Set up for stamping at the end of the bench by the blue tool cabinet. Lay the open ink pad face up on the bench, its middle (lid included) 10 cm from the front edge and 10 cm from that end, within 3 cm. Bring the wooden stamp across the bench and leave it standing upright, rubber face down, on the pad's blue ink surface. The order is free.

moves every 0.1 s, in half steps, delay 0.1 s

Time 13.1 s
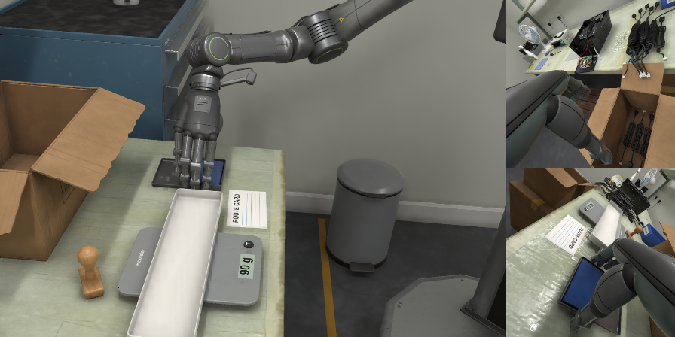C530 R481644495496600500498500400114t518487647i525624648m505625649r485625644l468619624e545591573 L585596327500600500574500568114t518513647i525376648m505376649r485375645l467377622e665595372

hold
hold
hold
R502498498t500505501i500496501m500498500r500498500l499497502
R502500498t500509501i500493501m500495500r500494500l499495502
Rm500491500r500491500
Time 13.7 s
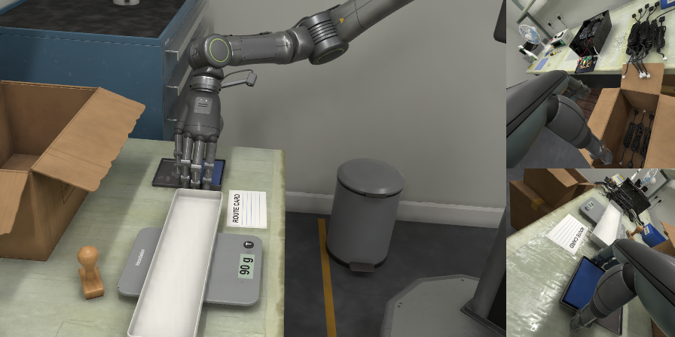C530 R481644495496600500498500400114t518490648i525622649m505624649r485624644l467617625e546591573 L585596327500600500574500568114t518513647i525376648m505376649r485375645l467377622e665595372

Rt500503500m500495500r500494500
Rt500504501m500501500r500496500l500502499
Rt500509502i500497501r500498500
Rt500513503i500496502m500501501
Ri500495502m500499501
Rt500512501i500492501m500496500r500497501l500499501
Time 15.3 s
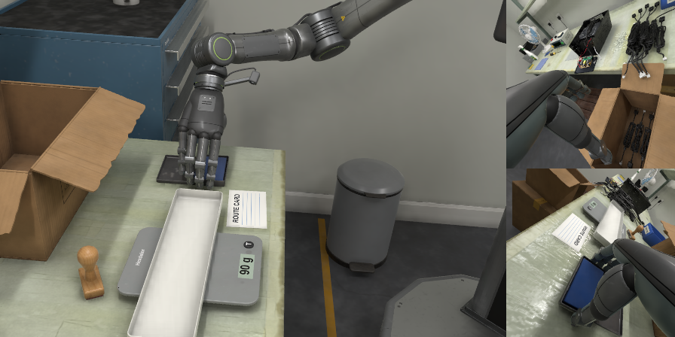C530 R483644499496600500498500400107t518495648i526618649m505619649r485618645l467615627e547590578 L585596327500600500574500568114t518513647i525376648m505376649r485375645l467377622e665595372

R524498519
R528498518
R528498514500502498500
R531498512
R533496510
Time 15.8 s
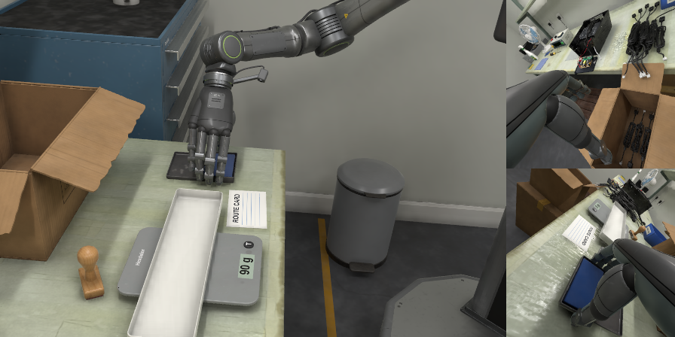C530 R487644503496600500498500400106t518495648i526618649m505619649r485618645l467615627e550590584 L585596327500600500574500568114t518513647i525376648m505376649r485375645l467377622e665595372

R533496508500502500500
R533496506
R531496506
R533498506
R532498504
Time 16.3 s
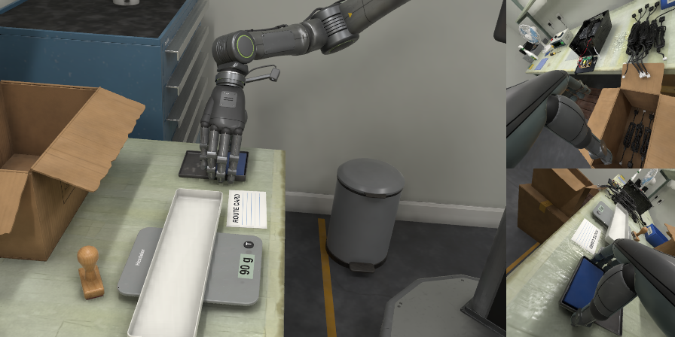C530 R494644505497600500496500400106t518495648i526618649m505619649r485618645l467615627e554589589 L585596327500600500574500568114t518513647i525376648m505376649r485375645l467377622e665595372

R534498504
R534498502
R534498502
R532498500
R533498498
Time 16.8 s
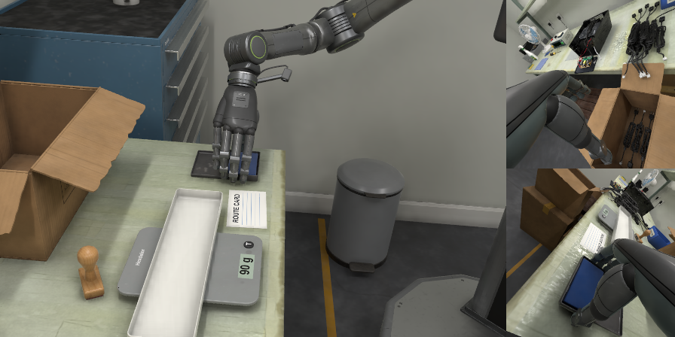C530 R501644506496600500496500400106t518495648i526618649m505619649r485618645l467615627e558590593 L585596327500600500574500568114t518513647i525376648m505376649r485375645l467377622e665595372

R533498498
R529498498
R524498499
R518496498
R514496498
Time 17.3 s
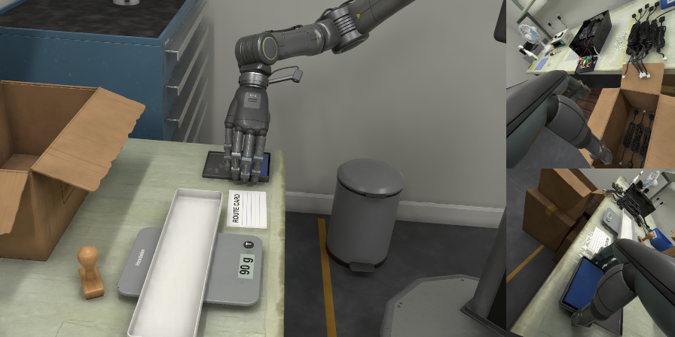C530 R506644506496600500496500400106t518495648i526618649m505619649r485618645l467615627e562591595 L585596327500600500574500568114t518513647i525376648m505376649r485375645l467377622e665595372

hold
hold
R502498500
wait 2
Rt499506501i499496501m500499500r500499500
Rt499500500i500500501m500500501r500500501
Rt500499500i500501500m500501500r500501500
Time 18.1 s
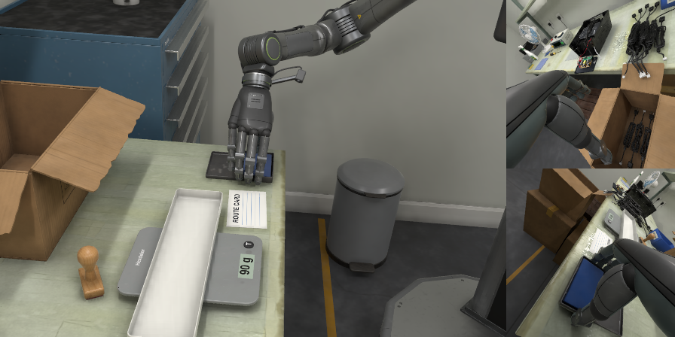C530 R508644505497600500496500400107t518495648i525619649m505619649r485618645l467615627e562591595 L585596327500600500574500568114t518513647i525376648m505376649r485375645l467377622e665595372

Rm500501500r500501500l500501499
Rt500500501i500501500m500502500r500501500l500502499
Rt500499500m500502500r500502500
Rt500496499i500504499m500505500r500505500l500504498
Rt501494498r500505500l500506497
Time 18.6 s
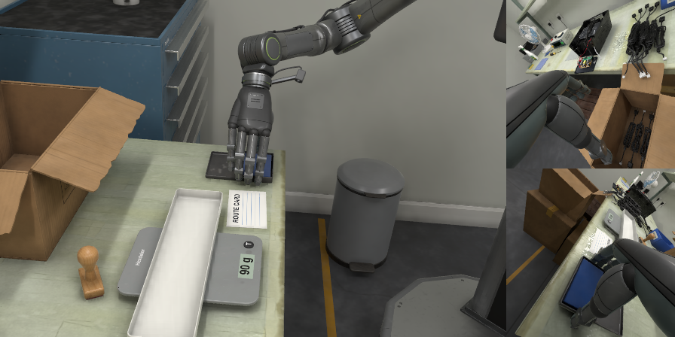C530 R508644505497600500496499400111t518492648i525621649m505621649r485620645l467616626e562591595 L585596327500600500574500568114t518513647i525376648m505376649r485375645l467377622e665595372

Rt500495499m500502500l500506497
Rt500498500
hold
hold
hold
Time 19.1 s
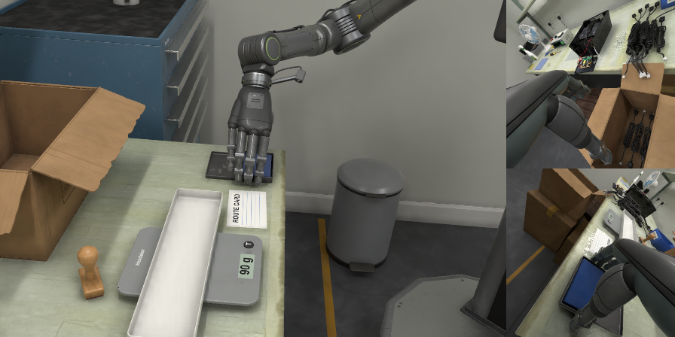C530 R508644505497600500496500400114t518486647i526624648m505625649r485625645l467623622e562591595 L585596327500600500574500568114t518513647i525376648m505376649r485375645l467377622e665595372

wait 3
R502494500
R504486501
R504476501
R504466501
R502460498
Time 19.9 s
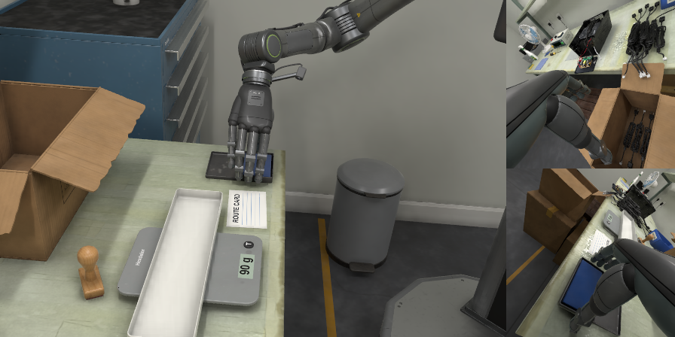C530 R508643506497600500496500400114t518487647i526624648m505625649r485625645l467623622e562590596 L585596327500600500574500568114t518513647i525376648m505376649r485375645l467377622e665595372

R502458500
R502466498
R502478500
hold
hold
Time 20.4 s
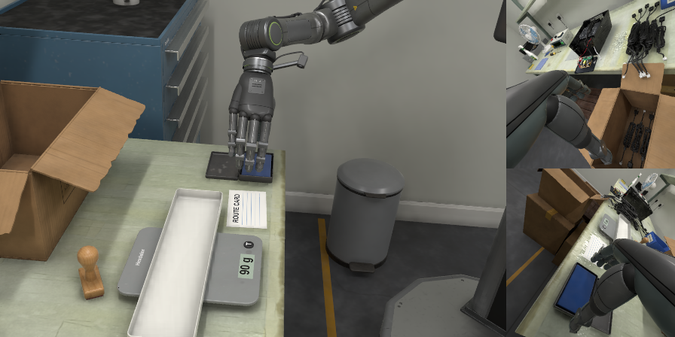C530 R508636505497600500496500400114t518487647i526624648m505625649r485625645l467623622e559586598 L585596327500600500574500568114t518513647i525376648m505376649r485375645l467377622e665595372

hold
R501488492500502502500
R500478484
R498460471499504504500
R495448459501504506500t500502500i499498501m500498499r500498500l500499501
R491438444501506510500
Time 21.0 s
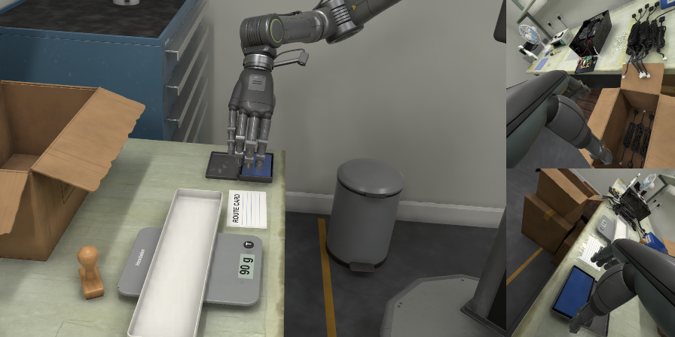C530 R508633503496600500495499400114t518487647i526624648m505625649r485625645l467623622e557585597 L585596327500600500574500568114t518513647i525376648m505376649r485375645l467377622e665595372

R488436434498506512500t500503501i500496501m500499500r500499500
R485446426498508512500t500502501m500499501r500497500l500498501
R482458421498510512500t500505502i500497501m500498501r500495500l500497502
R479470415498512512500t499500500i500499500m500499500r500499500l500501500
R475474410498512514500t500503500i500496500m500496500r500498500l500499500
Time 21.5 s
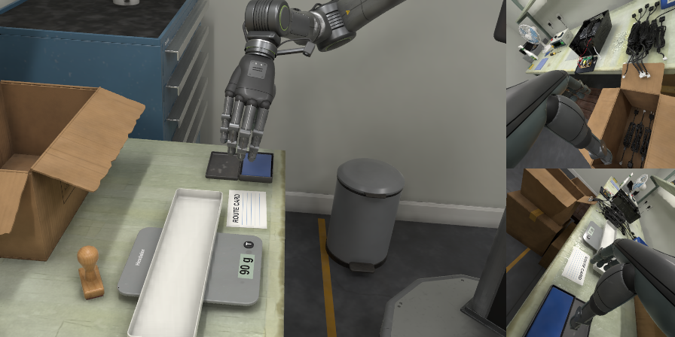C530 R504622490488599500490499401113t518491648i525620649m505622650r485621645l467620624e551589586 L585596327500600500574500568114t518513647i525376648m505376649r485375645l467377622e665595372

R472476406498512514500r500497500l500497501
R470476401498512516500t500503500i500496500m500496500l500497502
R469480399498514516500t500504500i500497500m500496500r500495500l500496502
R467482399498514516500t500504500i500496500m500496500r500495500l501496502
R463484400500514516500t500504500i500496500m500496500r500495500l501496502
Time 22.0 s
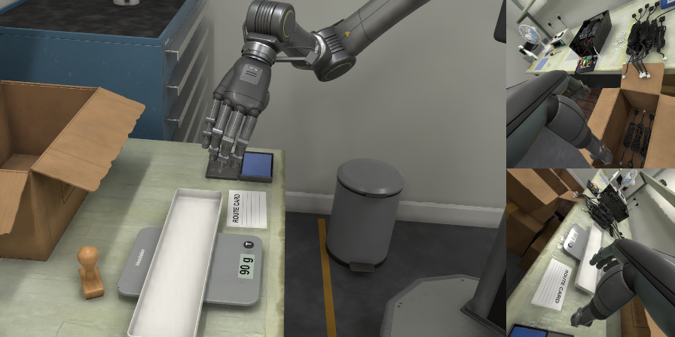C530 R497617470479598500481496402103t518495648i525615649m505617649r485616645l466617625e549600562 L585596327500600500574500568114t518513647i525376648m505376649r485375645l467377622e665595372

R459486400500514514500t500503500i500496500m500496500r500496500l500496502
R456488402500514514500t500503500m500496500r500497500l500500501
R454492403498514514500t500503500i500496500m500496500r500496500l500498501
R454496407498514516500t500503500m500495500l500497501
R451498409500514516500t500503500i500496500m500495500r500496500l500495502
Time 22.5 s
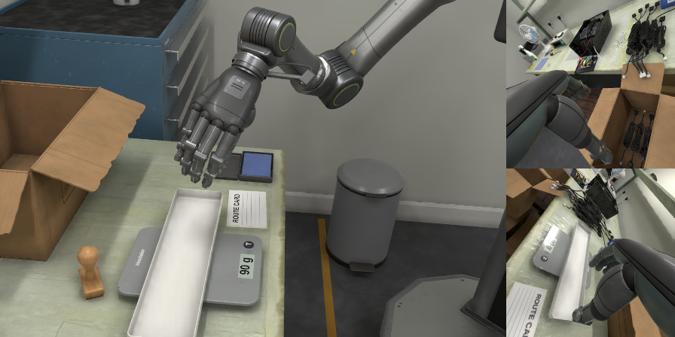C530 R488615449470595502471493405091t518501648i525609649m505611649r485610645l467612628e550604534 L585597327500600500574500568114t518513647i525376648m505376649r485375645l467377622e665595372

R449500411500514516500t500503500i500497500m500495500r500497500
R447500410500514516500t500503500i500496500m500495500r500496500l500496501
R445502410500514514500t500503500i500497500r500496500
R445502412502512514500t500503500i500496500m500496500r500496500l500496500
R442504416502512512500t500503500i500497500m500497500r500496500
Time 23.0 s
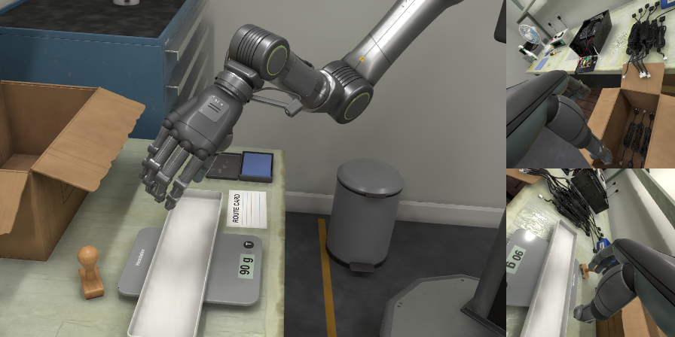C530 R476615429462592506462490408080t518505648i525603649m505603649r485604645l467605630e551602512 L585597327500600500574500568114t518513647i525376648m505376649r485375645l467377622e665595372

R438506419500510512500t500503500i500496500m500496500r500496500l500497500
R433510427501510510500t500503500i500496500m500496500l500498500
R430514434501506510500t500503500r500498500l500498500
R432518449501504508500t500504500
R438520462499502506500
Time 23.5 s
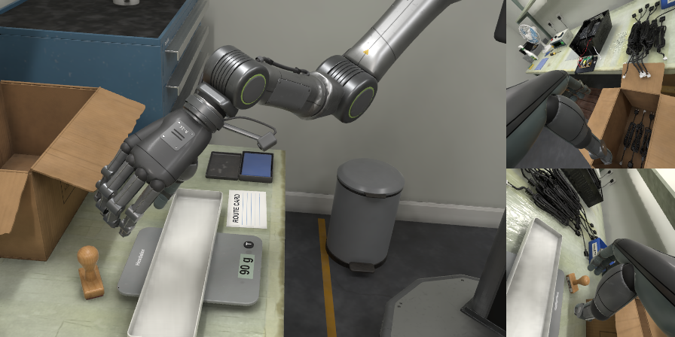C530 R464617414457590511455489411072t518509648i525598649m505598649r485599645l467601630e547592494 L585597327500600500574500568114t518513647i525376648m505376649r485375645l467377622e665595372

R449520475t500500499
R462516485t500504500i500497500m500499500
R476510495t500501500i500500499m500500499
Rt500502500i500501500
Rm500501500
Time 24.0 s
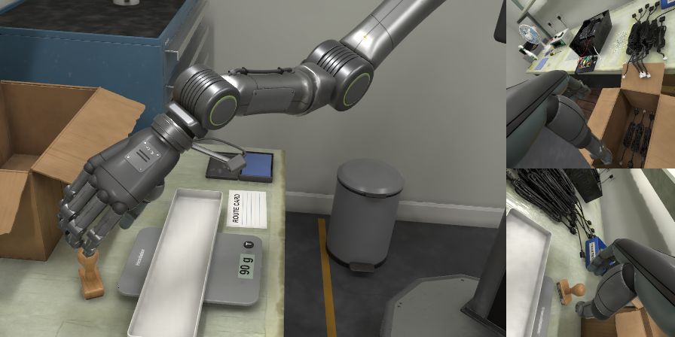C530 R452621405455589512455489412065t518514648i525596649m505597649r485599645l467601630e543583487 L585597327500600500574500568114t518513647i525376648m505376649r485375645l467377622e665595372

hold
hold
hold
R502498502500502500500
Rt500501500i500498500m500499500r500498500l500499500
R500500502t500504500
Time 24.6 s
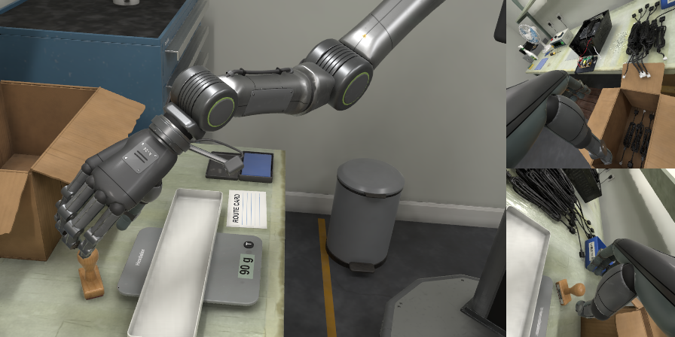C530 R452621406455588511455488412066t518514648i525598649m505598649r485599645l467601630e542583487 L585597327500600500574500568114t518513647i525376648m505376649r485375645l467377622e665595372

R498504502t500502500i500499500m500498500r500499500l500498500
R494510503t500502500i500499500m500499500r500498500
R490516503t500505500i500497500m500498500r500497500l500498500
R487522504t500501500m500497500l500498500
R485526504t500503500m500498500r500497500l500497500
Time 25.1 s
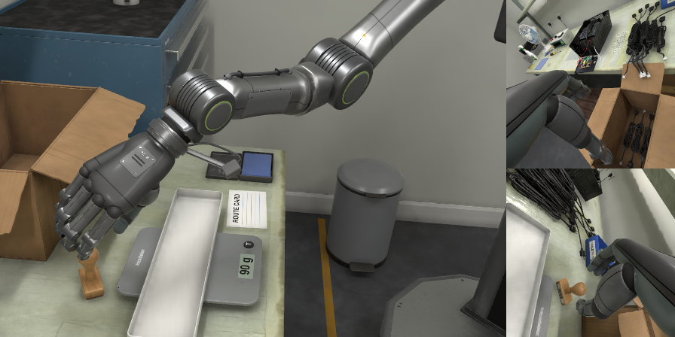C530 R451623406455588512454488412061t518517648i525596649m505596649r485596645l467598630e542582486 L585596327500600500574500568114t518513647i525376648m505376649r485375645l467377622e665595372

R483530506500500502500t499500500i500499500r500499500l500498500
R483530506t500501500i500499500m500499500r500498500l500498500
R485526506t500505499i500496499m500498499
R487522504t500502500i500497500m500497500r500497500l500497500
R491516505t500502500m500499500l500498500
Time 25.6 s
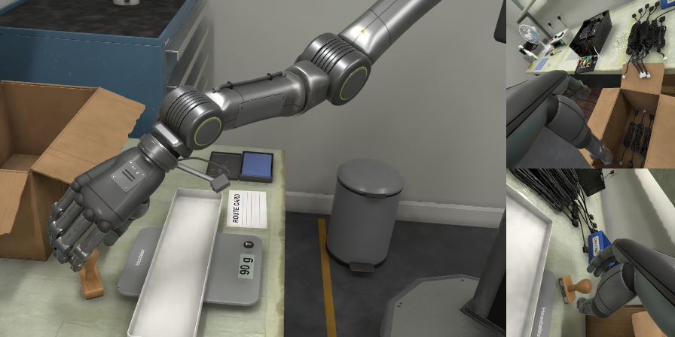C530 R447629406455588512454488412056t518519648i525593649m505594649r485593645l467595630e541580485 L585596327500600500574500568114t518513647i525376648m505376649r485375645l467377622e665595372

R494510503t500505500i500497500m500498500
R498504504t499500500i500499500m500498500
R500500502t500499500
hold
hold
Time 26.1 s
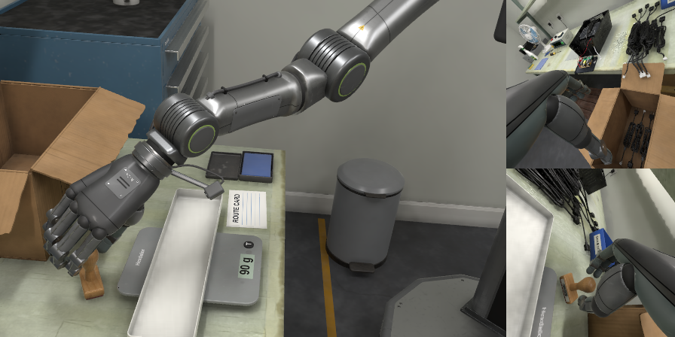C530 R445632407454588512454488412048t518524648i525589649m505590649r485591645l467593630e540578484 L585597327500600500574500568114t518513647i525376648m505376649r485375645l467377622e665595372

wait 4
R505496505
hold
hold
R502498502
hold
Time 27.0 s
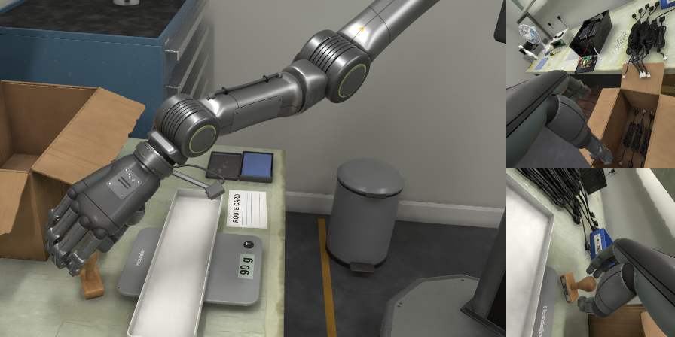C530 R445633407454588512454488412050t518522648i525589649m505590649r485591645l467593630e540578484 L585596327500600500574500568114t518513647i525376648m505376649r485375645l467377622e665595372

hold
Rt500501500i500498500m500498500r500498500l500498500
R504496502t500504500i500495500m500495500r500495500l500494500
Rt500508500i500491500m500492500r500491500l500491500
Rt500510500i500490500m500490500r500489500l500489500
Rt500510500i500489500m500489500r500489500l500489500
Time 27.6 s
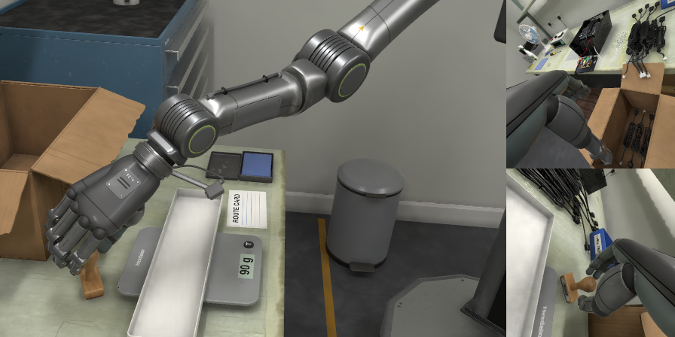C530 R445633407454588512454488412042t518525648i525585649m505585649r485586645l467588630e540578484 L585596327500600500574500568114t518513647i525376648m505376649r485375645l467377622e665595372

Rt500510500i500495500m500490500r500495500l501495500
Rt500504500i500494500m500495500r500495500l501495500
Rt500500499i500497499m500500499r500495500l500495500
Rt500505498i500494498m500500499r500494500
Rt501509497i500494498m500499499l500497500
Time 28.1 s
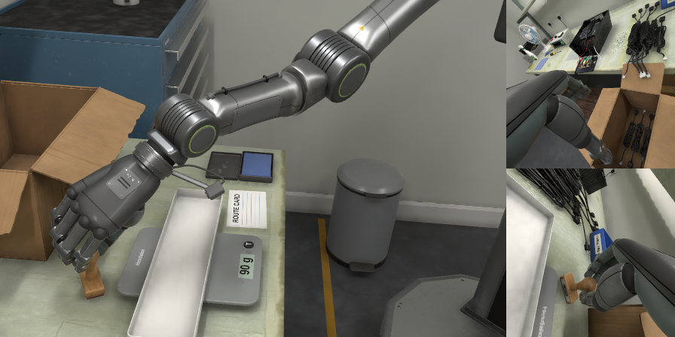C530 R445632407454588512454488412026t518532648i525576650m505575649r485574645l467576630e540578484 L585596327500600500574500568114t518513647i525376648m505376649r485375645l467377622e665595372

Rt501510498
Rm500498500l500499500
Rt501509498
Rt501510498i499493498m500497499r500499500l500499500
Ri499492498l500499500
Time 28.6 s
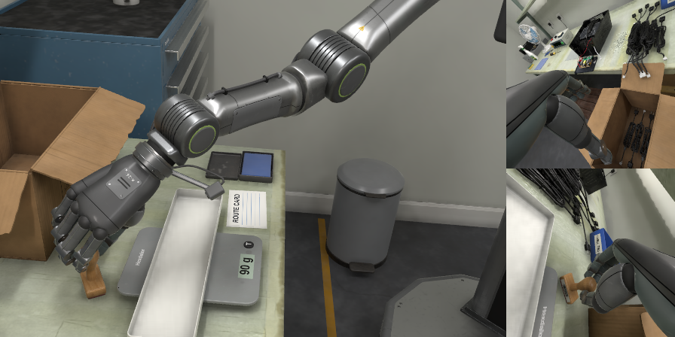C530 R445633407454588512454488412024t518534648i525576649m505575649r485570645l467573630e540578484 L585597327500600500574500568114t518513647i525376648m505376649r485375645l467377622e665595372

Rm500497499
hold
hold
R504492502
R504486502
R504478502
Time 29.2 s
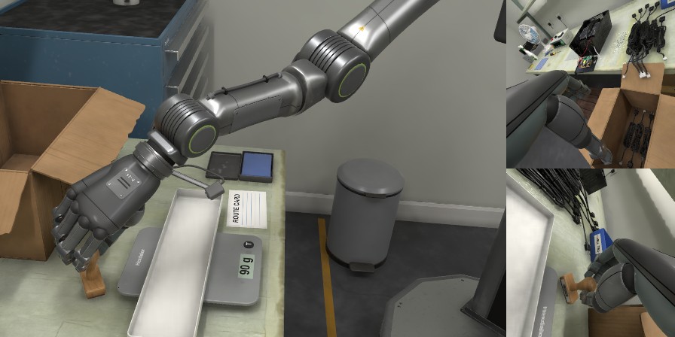C530 R445632407454588512454488412024t518534648i525576649m505574649r485569645l467572630e540578484 L585597327500600500574500568114t518513647i525376648m505376649r485375645l467377622e665595372

R504472501
R506466501
R510462501
R514458500
R516458498
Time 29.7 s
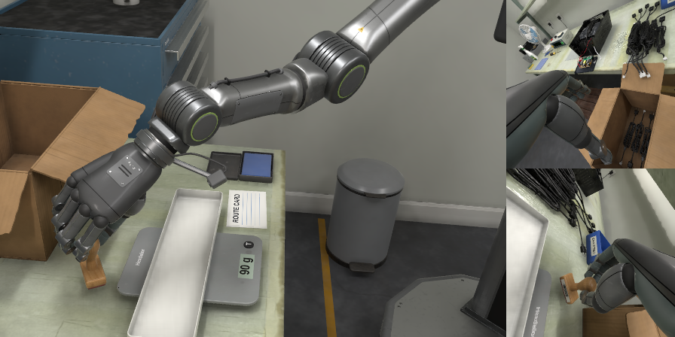C530 R446627407454588512454488412024t518534648i525576649m505574649r485569645l467572630e540579485 L585597327500600500574500568114t518513647i525376648m505376649r485375645l467377622e665595372

R518464498
R518470498
R518478500
R514482500
hold
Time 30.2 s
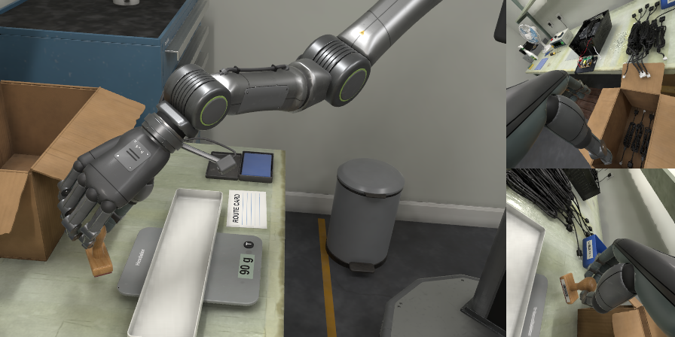C530 R449621406454588512454488412024t518534648i525576649m505574649r485569645l467572630e541581486 L585597327500600500574500568114t518513647i525376648m505376649r485375645l467377622e665595372

hold
hold
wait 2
R512492504
R522486505
R535478509
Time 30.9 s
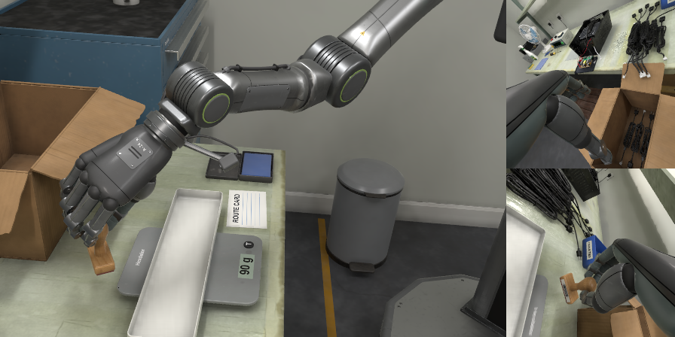C530 R450619406454588512454488412024t518534648i525576649m505574649r485569645l467572630e541582487 L585597327500600500574500568114t518513647i525376648m505376649r485375645l467377622e665595372

R545472512
R556470519500502500500
R563470528t502512497m500496498
R563476541500504500500t502513497i500491498
R560484550500504500500
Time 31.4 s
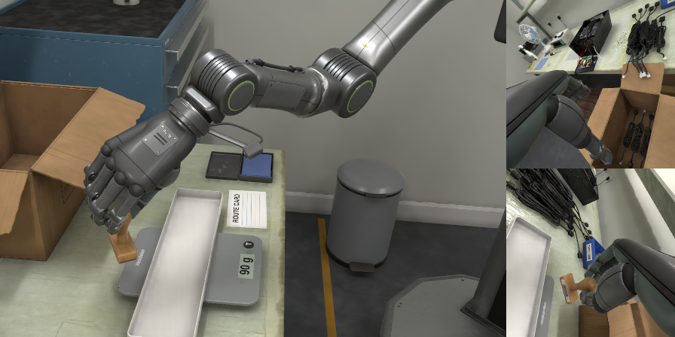C530 R459614409454588512454487412024t518534648i525576649m505574649r485569645l467572630e546589490 L585597327500600500574500568114t518513647i525376648m505376649r485375645l467377622e665595372

R557490558500506498500
R554492564502508498500
R552494567502510498500
R552494569502512498500
R549496573502512500500
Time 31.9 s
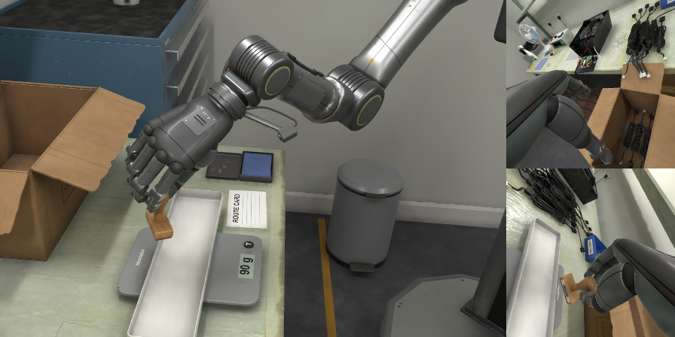C530 R471612420455588513450487414023t518534648i525576650m505574648r485569645l467572630e554600499 L585596327500600500574500568114t518513647i525376648m505376649r485375645l467377622e665595372

R547496575502514500500
R547496577502514500500
R547496577502514498500
R545498576500514498500
R543500576500514498500
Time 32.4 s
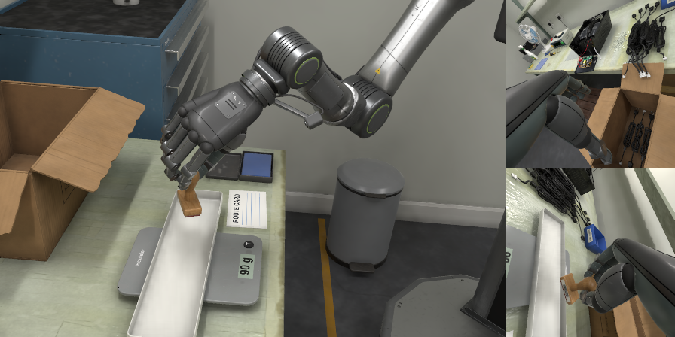C530 R480611434456588517443487419023t518534648i525576650m505574648r485569645l467572630e561608508 L585596327500600500574500568114t518513647i525376648m505376649r485375645l467377622e665595372

R541500576502514500500
R539500576502514500500
R539502576502514500500
R536504577502514498500
R534504579502516498500
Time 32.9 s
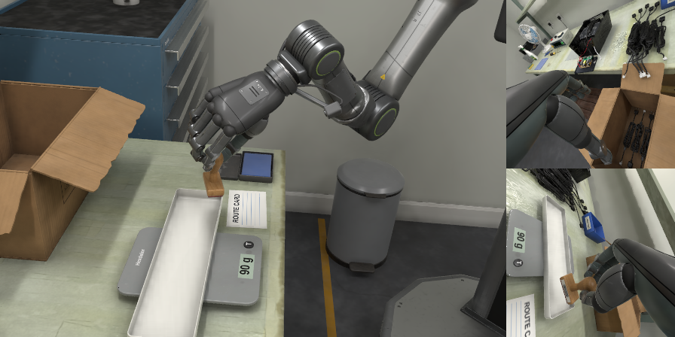C530 R490612452458588521435487425023t518534648i525576650m505574648r485569645l467572630e568614518 L585596327500600500574500568114t518513647i525376648m505375649r485375645l467377622e665595372

R532504579502516498500
R532504579500516500500
R532508581500516500500
R532508581500514500500
R530508579502514498500
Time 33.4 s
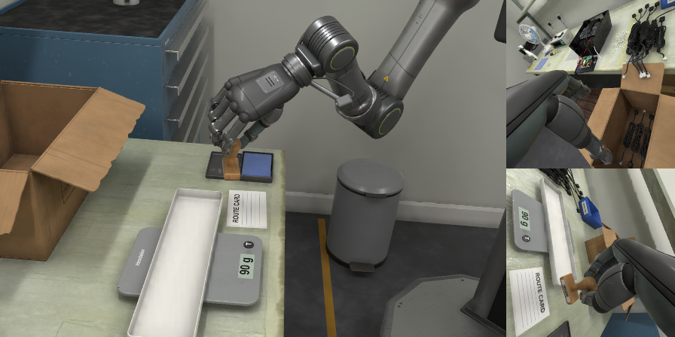C530 R496613466460588525428487432023t518534648i525576650m505574648r485569645l467572630e573618529 L585596327500600500574500568114t518513647i525376648m505376649r485375645l467377622e665595372

R530508577502512500500
R528510576502512500500
R528514576502510500500t501510497m501497499
R526518576500510498500t501508498i499493498m501498499
R524524576500510498500
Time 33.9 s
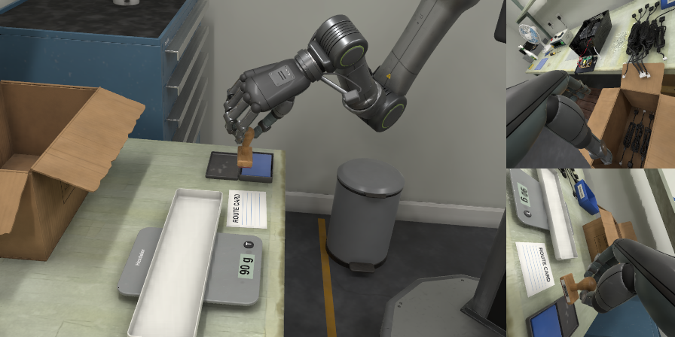C530 R502616485463588530421487440023t518534648i525576650m505574648r485569645l467572630e579620543 L585596327500600500574500568114t518513647i525376648m505376649r485375645l467377622e665595372

R523528574500510500500t501509498
R520530567
R519528559502506500500
R514522544
R510516534
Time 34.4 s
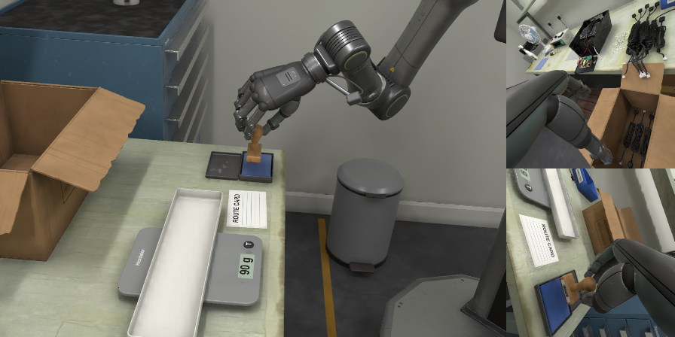C530 R507622500465588532418488444024t518533648i525575650m505574648r485569645l467572630e585619560 L585596327500600500574500568114t518513647i525376648m505376649r485375645l467377622e665595372

R508508519500502500500
hold
hold
hold
hold
hold
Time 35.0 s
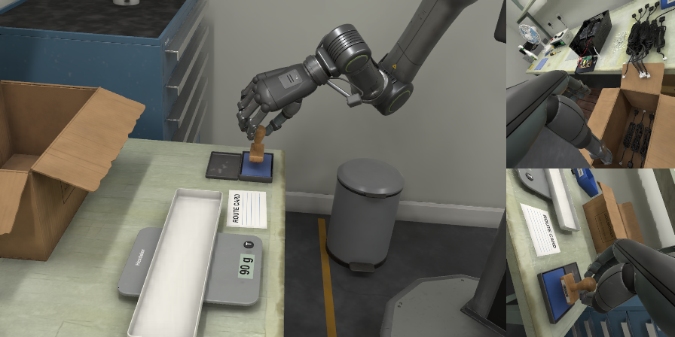C530 R508624504466588533417488445024t518533648i525575650m505574648r485569645l467572630e587619565 L585596327500600500574500568114t518513647i525376648m505376649r485375645l467377622e665595372

R500498500
R500500500
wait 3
R502498500
R502502500
R502506500
R502510500
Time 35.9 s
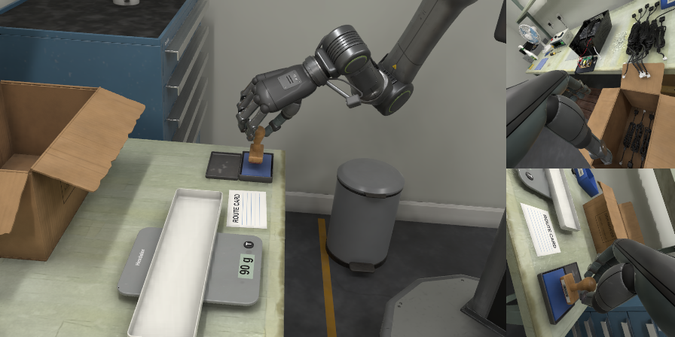C530 R508624504466588533417488445024t518533648i525575650m505574648r485569645l467572630e588619565 L585596327500600500574500568114t518513647i525376648m505376649r485375645l467377622e665595372

R502512500
R502512500
R502510500
R502508500
R502506500
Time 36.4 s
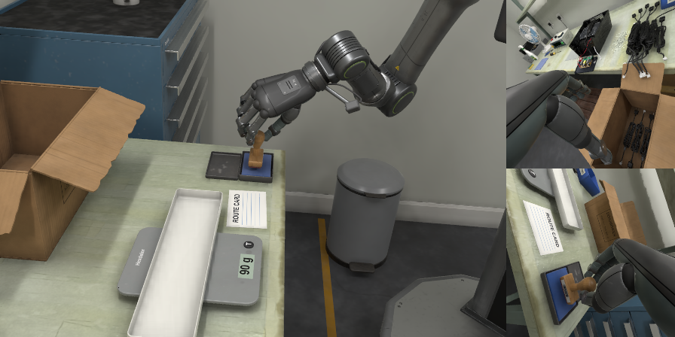C530 R508627504466588533417488445024t518533648i525575650m505574648r485569645l467572630e590619564 L585596327500600500574500568114t518513647i525376648m505376649r485375645l467377622e665595372

R502506500
R502504500
R502504500
hold
R502502500
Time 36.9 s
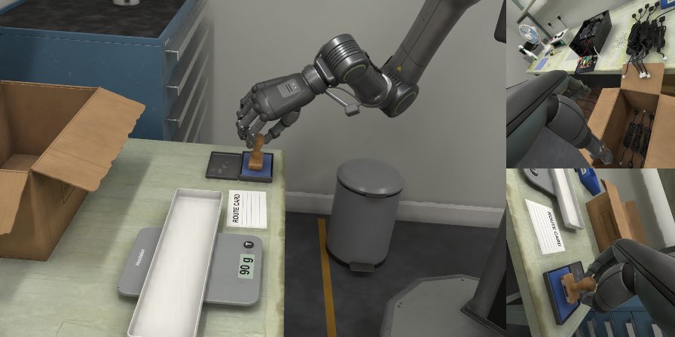C530 R508629504466588533417488445024t518533648i525575650m505574648r485569645l467572630e591620564 L585596327500600500574500568114t518513647i525376648m505376649r485375645l467377622e665595372

R502502500
hold
R502502502
R502504502
R502498500
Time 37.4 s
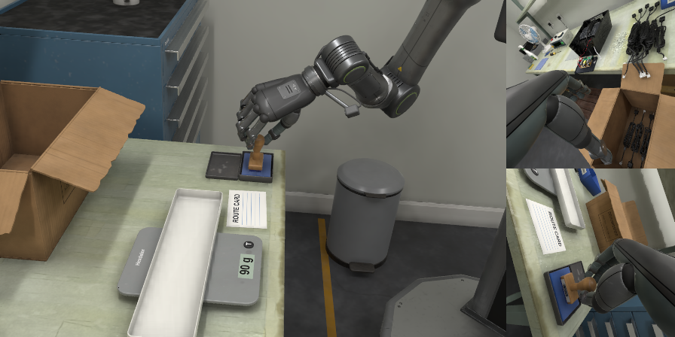C530 R508629504466588532417488445024t518533648i525575650m505574648r485569645l467572630e592620564 L585596327500600500574500568114t518513647i525376648m505376649r485375645l467377622e665595372

Rt502510498i500492498
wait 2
R502498502
hold
Rt501510498i499493498
Rt500505499i499497499m500499500
Rt500499500i501500500m500501500
